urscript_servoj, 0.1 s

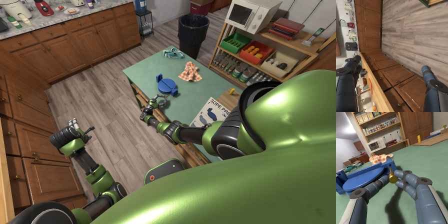R joints -22 24 37 -110 -69 -131, 628 -254 45, 19 -98 -8, -95 -17 -25, 9, tips 0 -13 144, 12 13 146, -12 13 146. L joints 15 0 120 0 -105 0, 560 351 148, 79 21 -58, -56 -15 -82, 126, tips 0 75 145, 12 -74 147, -12 -74 147. Torso joints 689. Base. Camera 94 -28 818, 45 -22 -87, -43 -90 0
servoj([-0.3788, 0.4232, 0.6397, -1.9184, -1.2033, -2.2914]) # right
rq_move(237) # right
set_thumb([0.000, -0.013, 0.144]) # right
set_index([0.012, 0.013, 0.146]) # right
set_middle([-0.012, 0.013, 0.146]) # right
servoj([0.2666, -0.0004, 2.0969, 0.0026, -1.8347, -0.0066]) # left
rq_move(0) # left
set_thumb([0.000, 0.075, 0.145]) # left
set_index([0.012, -0.074, 0.147]) # left
set_middle([-0.012, -0.074, 0.147]) # left
set_torso([0.689])
set_base([0.000, 0.000, 0.0000])

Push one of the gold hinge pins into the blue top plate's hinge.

servoj([-0.3753, 0.4196, 0.6474, -1.9193, -1.1990, -2.2946]) # right
rq_move(255) # right
set_thumb([0.000, 0.010, 0.132]) # right
set_index([0.012, -0.011, 0.134]) # right
set_middle([-0.012, -0.010, 0.135]) # right
set_base([0.000, 0.000, -0.0001])
